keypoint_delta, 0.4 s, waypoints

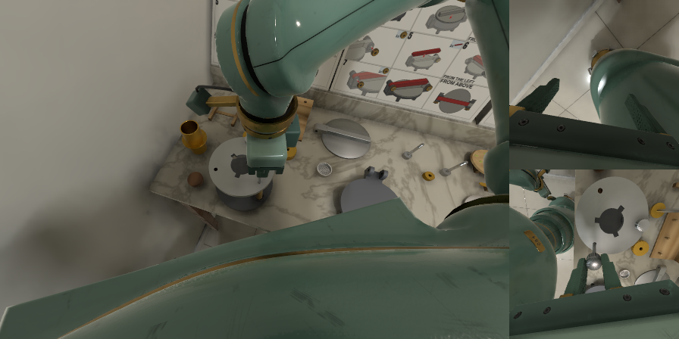R 14 310 163, 0 100 0, -2 0 100, 24. L -240 882 -73, 0 100 0, 97 0 26, 110. Base. Head -15 64. Camera 1350, 0 90 44, 100 0 0

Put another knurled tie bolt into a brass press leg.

R499509501501501506501501491 B500500500 E500500
